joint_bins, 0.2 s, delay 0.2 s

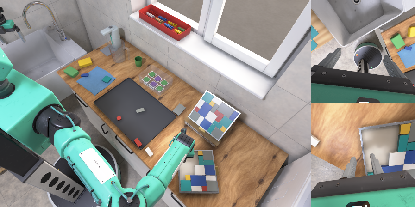R joints 60 110 -85 109 -88 65 -35, 304 -663 75, 0 0 -100, 55 -84 0, 37. L joints 104 98 -79 123 -77 112 -116, 348 507 304, 0 0 -100, 59 -80 0, 110. Torso joints 697. Base. Camera -38 -731 1065, 48 29 -83, 52 -85 0

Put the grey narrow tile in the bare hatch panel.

127 115 137 141 120 135 148 110 128 128 128 128 128 128 128 255 128 128 128 128
